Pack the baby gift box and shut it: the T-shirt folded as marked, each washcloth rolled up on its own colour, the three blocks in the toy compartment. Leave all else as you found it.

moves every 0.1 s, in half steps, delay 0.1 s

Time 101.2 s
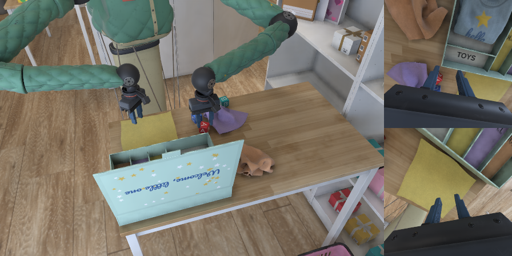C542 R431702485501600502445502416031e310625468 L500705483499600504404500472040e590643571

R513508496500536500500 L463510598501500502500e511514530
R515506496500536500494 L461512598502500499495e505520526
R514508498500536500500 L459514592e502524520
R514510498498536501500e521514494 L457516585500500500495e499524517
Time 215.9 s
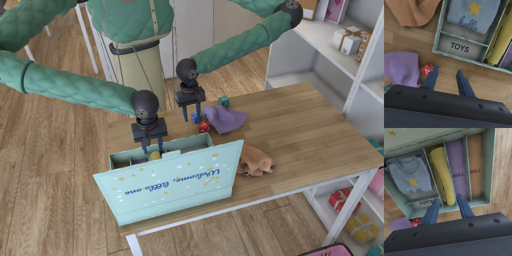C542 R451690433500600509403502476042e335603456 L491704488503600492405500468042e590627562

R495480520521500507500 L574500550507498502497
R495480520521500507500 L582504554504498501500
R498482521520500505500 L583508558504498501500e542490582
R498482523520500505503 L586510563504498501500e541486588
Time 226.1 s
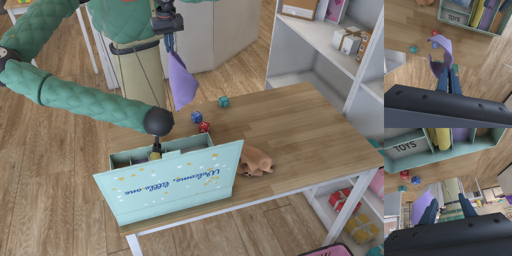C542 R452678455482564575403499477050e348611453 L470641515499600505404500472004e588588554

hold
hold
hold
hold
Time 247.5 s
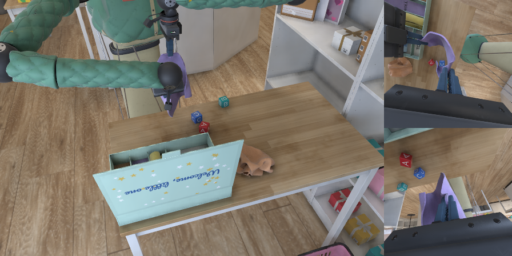C542 R462676491487581557403500477004e349607453 L469649520497600498465500594004e591600558

R508488492482500495500 L494510510499462502500
R508488492482500495500e512476497 L494510510499462504500
R509490493482500495500 L494512510499462502500e506512507
R509490495480500495500 L495512512496464501500
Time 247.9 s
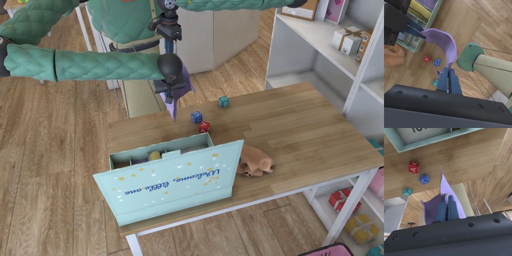C542 R464674489490588546403501477004e350602452 L468652522495600496440500580004e592603559

R507490496480500495500 L494510510496466501500
R507488496480500495500 L494514510497464503500
R507488496482500495500 L494512508494464502500
R507490496482500495500 L493514510494462502500
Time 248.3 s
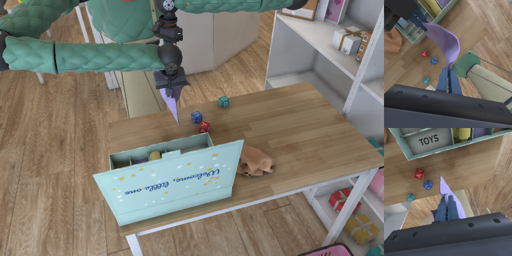C542 R465672488493594533403501476004e351597452 L467655524495600492421501561004e591605559

R507490496482500495500 L493516510496464501500
R507490496480500495500 L493516510496464501500
R507490496480500495500 L493514510496464501500
R507490496480500495500 L493516510496464501500
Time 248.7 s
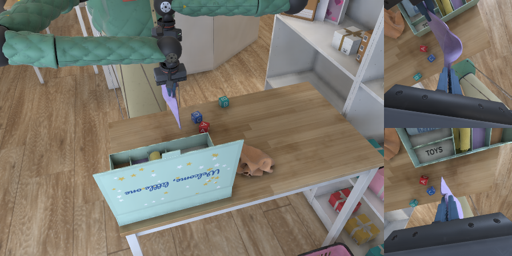C542 R467670487497598519403502476004e352593452 L466659525497599488407502538004e590609557

R507490496482500495500 L493516510496464501500
R506490498480498495500 L493516510494462502500e495520495
R506490500480500495500 L493516510494464502500
R506490500481500493500 L493516510496464501500
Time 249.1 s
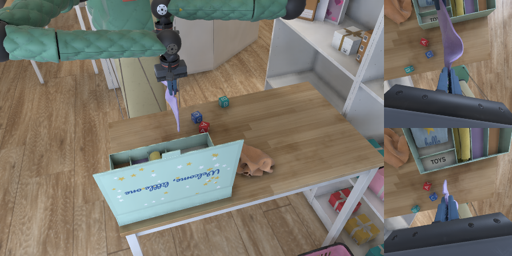C542 R468668486500600505403502475004e353589452 L464663527500599484401502511004e587613555

R506490500481500493500 L490516509496464501500
R504490499480500495500 L490518507496464501500
R502490501480500495500 L492518508496464501500
R503492503482500495500 L494518510496466501500
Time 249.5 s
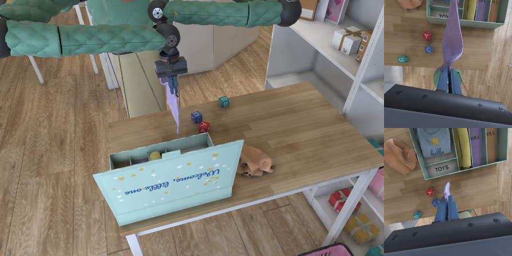C542 R469667486505599490403502475004e355586452 L463667529504598482401501484004e584619551

R504492505 L494510508496480501500
L497502505
hold
R501498502
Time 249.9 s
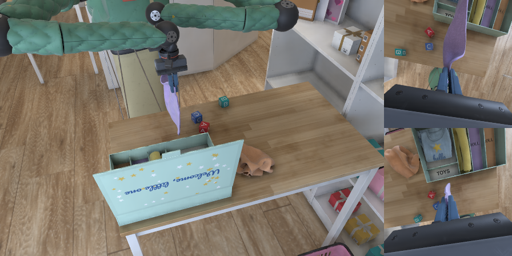C542 R470666486507599485403503475004e356585452 L462669530505598481404500472004e581623550

hold
L499498502500498500500
hold
hold
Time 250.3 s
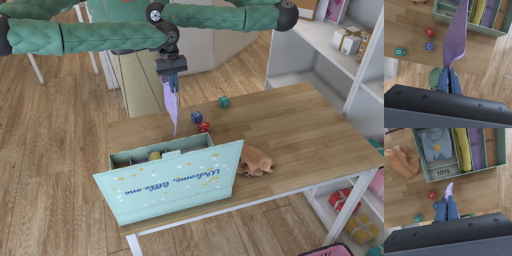C542 R470666486507599485403503475004e356585452 L462669530505598481404500472004e581623550

hold
hold
hold
hold
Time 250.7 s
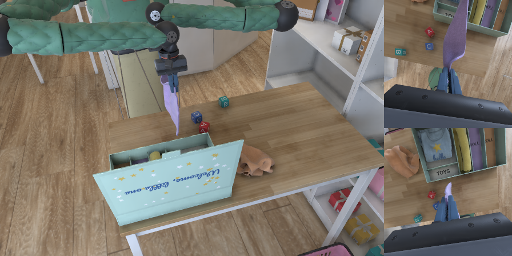C542 R470666486507599485403503475004e356585452 L462669530505598481404500472004e581623550

hold
hold
hold
hold
